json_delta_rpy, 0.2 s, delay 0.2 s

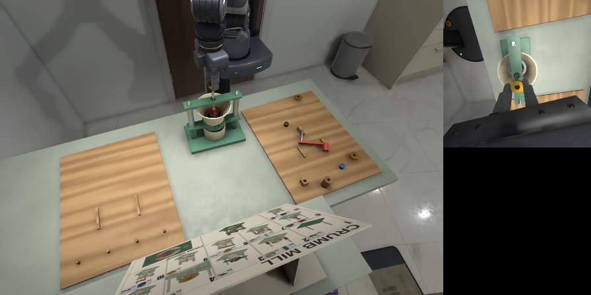R 487 -266 1094, 0 1 -100, 99 12 0, 24. Base. Camera 1036 -458 1582, -53 22 -82, 37 93 0

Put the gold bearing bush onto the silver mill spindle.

{"arm": {"position": {"x": 0.0, "y": 0.0, "z": -10.0}, "grip": 0.16}}
